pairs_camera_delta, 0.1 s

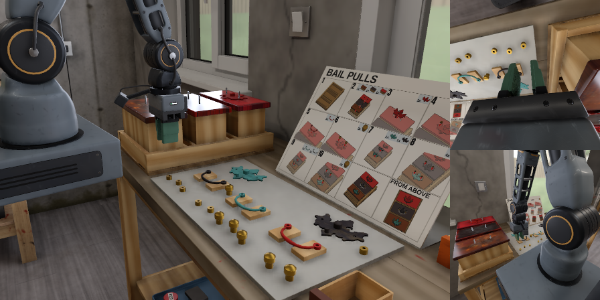R -137 -33 911, 0 95 32, -50 -28 82, 22. Base. Camera 376, 0 -95 -32

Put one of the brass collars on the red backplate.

position x=-1 y=+42 z=+9 rotation rx=+0.1 ry=+0.3 rz=-0.1 | base forward=+0 left=+0 turn_left=+0.0
